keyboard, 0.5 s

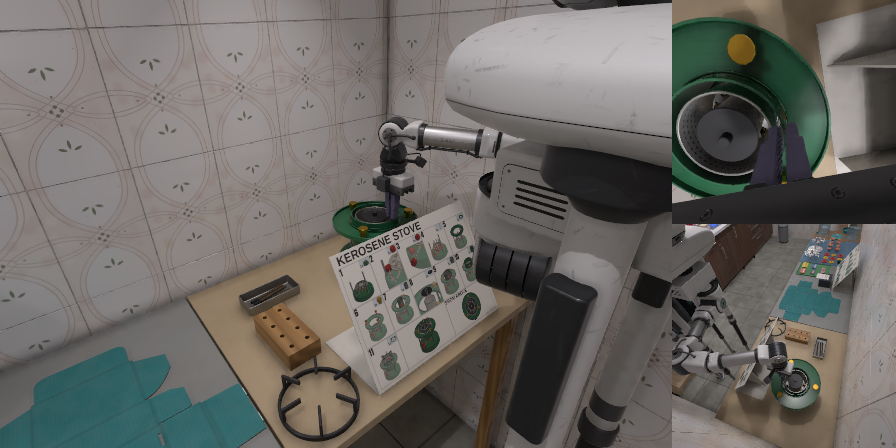R 132 454 940, 0 100 0, 60 0 -80, 6. Base. Camera 671, -2 45 89, 100 5 0

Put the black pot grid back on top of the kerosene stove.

> r31 w1 z2
